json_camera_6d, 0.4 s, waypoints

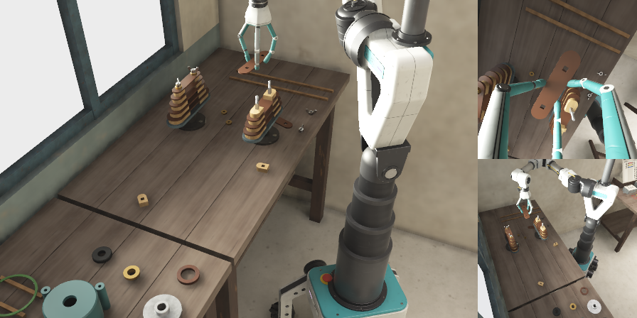R 63 -328 1746, 1 77 64, 83 35 -43, 50, tips 0 -34 200, 26 16 199, -27 16 199. Base. Camera 1051, -3 -78 -63
{"arm": {"position": [0.063, -0.328, 1.746], "rotation": [0.554, -0.536, 0.637, 0.832, 0.349, -0.431], "gripper": 0.050, "thumb": [0.000, -0.034, 0.200], "index": [0.026, 0.016, 0.199], "middle": [-0.027, 0.016, 0.199]}, "base": [0.000, 0.000, 0.000]}

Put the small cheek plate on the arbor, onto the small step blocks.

{"arm": {"position": [0.078, -0.276, 1.674], "rotation": [0.452, -0.570, 0.686, 0.892, 0.274, -0.359], "gripper": 0.035, "thumb": [0.000, -0.029, 0.199], "index": [0.025, 0.012, 0.198], "middle": [-0.026, 0.013, 0.199]}, "base": [0.000, 0.000, 0.000]}
